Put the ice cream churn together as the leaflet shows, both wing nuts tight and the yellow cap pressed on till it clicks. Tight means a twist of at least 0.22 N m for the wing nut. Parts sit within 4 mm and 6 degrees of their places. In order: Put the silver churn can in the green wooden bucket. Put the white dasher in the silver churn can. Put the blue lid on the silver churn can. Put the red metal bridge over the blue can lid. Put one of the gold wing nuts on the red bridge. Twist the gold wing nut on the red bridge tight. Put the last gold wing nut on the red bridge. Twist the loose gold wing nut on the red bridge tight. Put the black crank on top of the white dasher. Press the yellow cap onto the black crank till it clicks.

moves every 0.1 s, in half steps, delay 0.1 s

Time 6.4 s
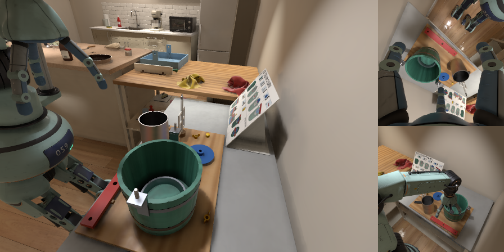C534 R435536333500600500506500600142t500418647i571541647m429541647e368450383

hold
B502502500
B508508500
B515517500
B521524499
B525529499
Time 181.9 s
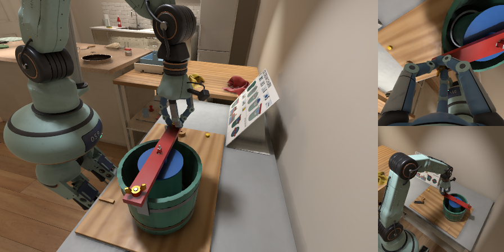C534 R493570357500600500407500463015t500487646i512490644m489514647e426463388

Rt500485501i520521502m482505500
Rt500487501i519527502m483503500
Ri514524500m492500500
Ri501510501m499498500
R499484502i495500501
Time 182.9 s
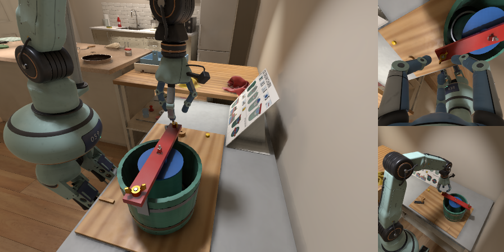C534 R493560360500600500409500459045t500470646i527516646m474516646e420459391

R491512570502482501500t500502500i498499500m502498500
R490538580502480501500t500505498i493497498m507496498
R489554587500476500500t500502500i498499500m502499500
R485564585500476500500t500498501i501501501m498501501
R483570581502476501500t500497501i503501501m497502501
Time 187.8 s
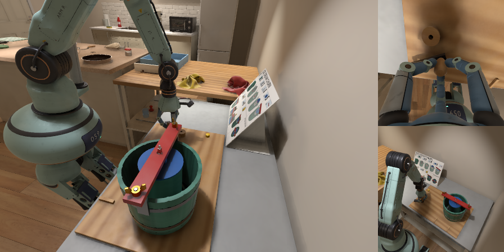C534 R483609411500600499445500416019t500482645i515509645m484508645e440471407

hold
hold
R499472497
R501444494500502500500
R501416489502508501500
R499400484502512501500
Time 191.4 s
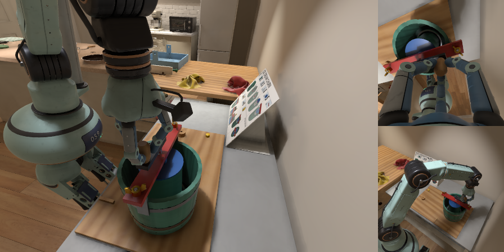C534 R481557311501600502411501454019t500482646i515508645m485509645e423467370

R500518500
R500516500
R501518503
R501518503
R500516500
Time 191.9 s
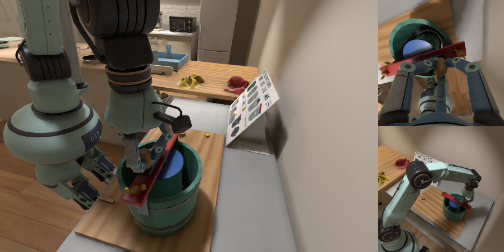C534 R481562312501600503411502454019t500482646i515508645m485509645e424468369

R500516500
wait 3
R500502500t500511495i486492493m513492493
Rt500504498i495497498m505497498
Rt500499500i501500500m499501500
Rt500497500i503502500m497502500
Rt500495500i504502500m496502500
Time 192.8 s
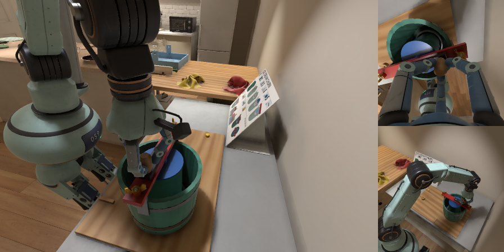C534 R481565311501600503411502454021t500481646i516509645m484509645e425469368

Rt500490500i509506500m491505500
Ri508505501m492505501
Rt500495501
R500494500t500498501
R501472503
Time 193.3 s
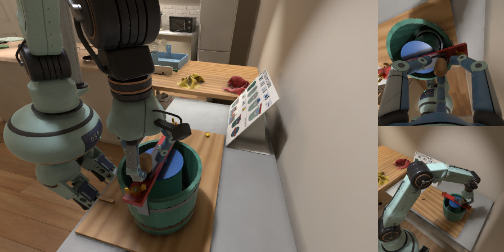C534 R481565312501600503411502454042t500471646i525514646m475514646e425469368

R503450508t500501500i499500500m500499500
R509438522t500501500i500500501m500500501
R518438539m500499500
R525456556
R530480568i499500500
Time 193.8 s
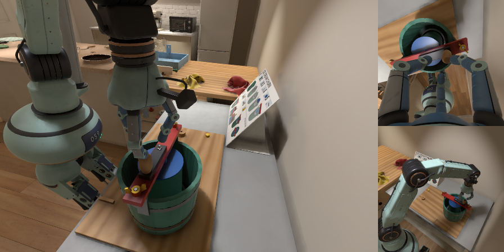C534 R484551318501600503411502454043t500471647i526515647m474514647e422464375

R537496580499502502500
R543508587t500501500i498499499m501500500
R545520591500500500500i499499500
R544532588i499499500
R544540588
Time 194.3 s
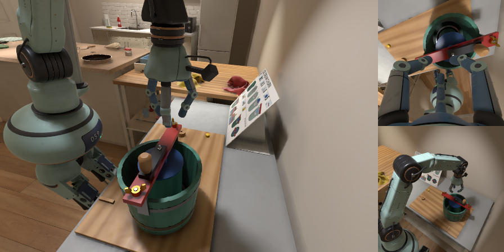C534 R493552338500600502411501455041t500472647i525514646m475514646e424463382

R545544591t500501500i499500500
R542546594500500500500
R538548592i499499500
R540554588i500499500m501500500
R540556584t500501500i499499500
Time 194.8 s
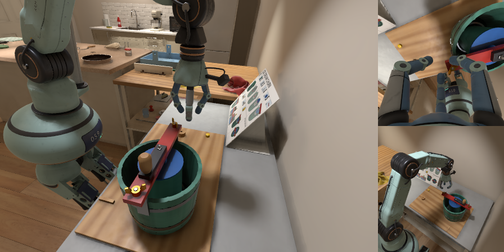C534 R505565365500600501411500455039t500473647i524514647m476514646e432466390

R541554582m501499500
R536550582m500499500
R535554581498500499500m501499500
R534558578t500501500i499500500
R536564575
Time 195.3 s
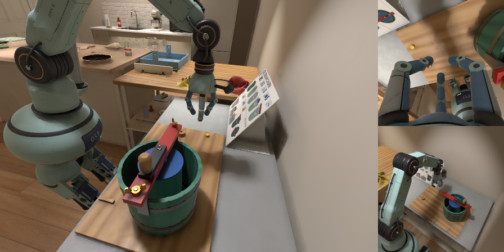C534 R515579385500600501411500455037t500474647i523513647m476513646e441472396

R536568575
R534572574m501500500
R534572569
R530570563
R526568554t500501500
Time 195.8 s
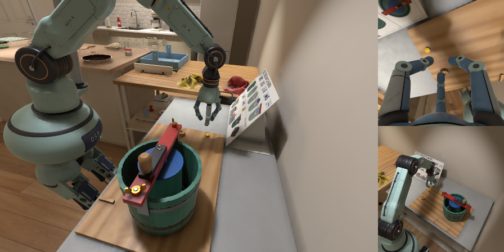C534 R524597405500600500411500455035t500475647i522513647m478513646e453484404

R518560539500500500500
R512548524
R505526512
hold
hold
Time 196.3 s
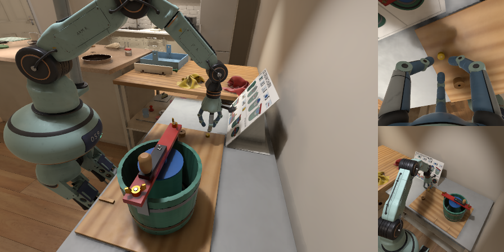C534 R529611415499600500411499455034t500475647i522513647m478513646e460495409

hold
R500524500
R499550502
R499558502
R499546502
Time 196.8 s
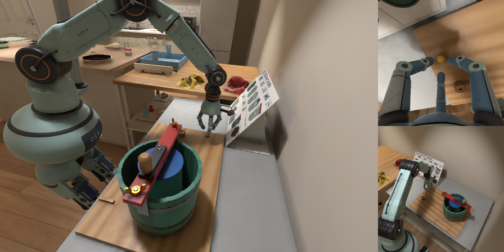C534 R528618415499600500411499455034t500475647i522513647m478513646e463500409

R499526502
hold
R500500500t500499500
Rt500505500i496497500m504497500
Rm508495500
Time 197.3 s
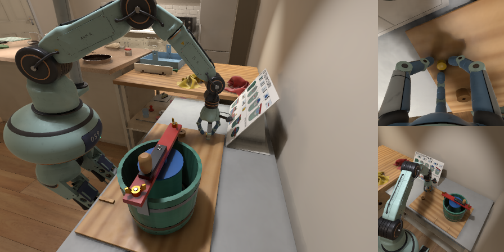C534 R528623415500600500411500455033t500476647i522513647m478513646e464502409

Ri496497500m503498500
Rt500505500i496498500m504498500
Rt500505500i496498500m504498500
Rt500505500i496498500
Rt500505500i496498500m504498500
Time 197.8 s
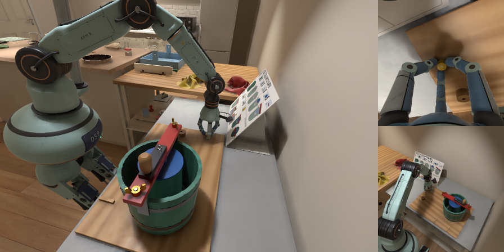C534 R528623415500600500411500455019t500484647i516509647m485509646e464502409

Rt500501500i499499500m501500500
Rt500504498i494496497m506497497
Rt500508495i489493493m511493493
R500500500t500511494i486492492m514492492
R500490500m513492493
